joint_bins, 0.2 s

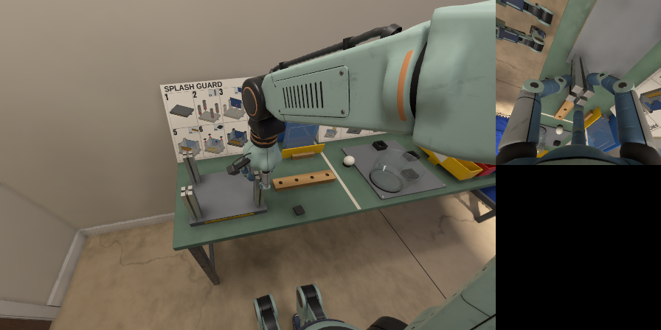R joints -15 -4 111 -4 61 17, 367 95 158, 3 0 -100, 100 0 3, 28, tips 0 -19 145, 20 12 146, -20 13 146. Torso joints 145. Base. Head -12 48. Camera 61 194 574, 65 -14 -74, -21 -98 0

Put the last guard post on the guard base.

128 128 129 128 127 128 23 128 128 128 128 128 128 128 128 128 128 128 128 128 128 128
